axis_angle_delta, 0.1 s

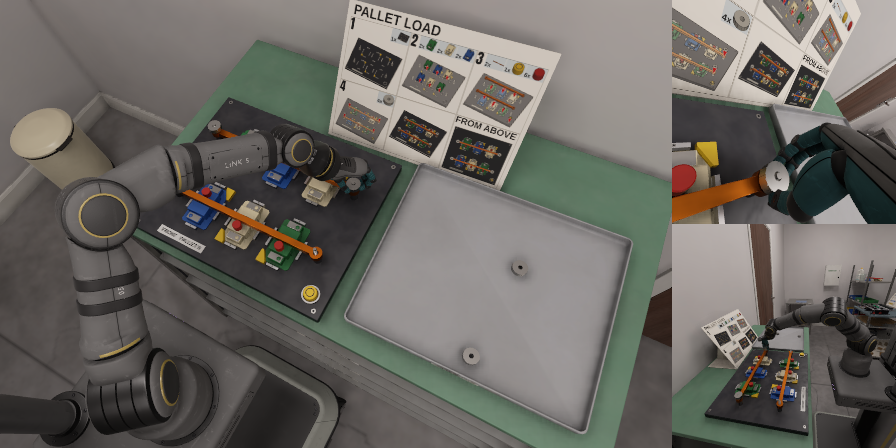R 575 -86 76, 0 0 -100, 61 -79 0, 18, tips 6 25 103, 20 57 105, 6 55 104. Base. Camera 163 -325 869, 36 26 -90, 47 -88 -7

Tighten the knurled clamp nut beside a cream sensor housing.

position: 0.1 0.2 0.1; rotation: -0.14 0.23 -0.96 0.4; gripper: 0.2; thumb: 1.6 2.6 -1.1; index: -0.2 -1.4 -0.5; middle: -0.1 -0.9 -0.4
base: 0.0 0.0 0.0
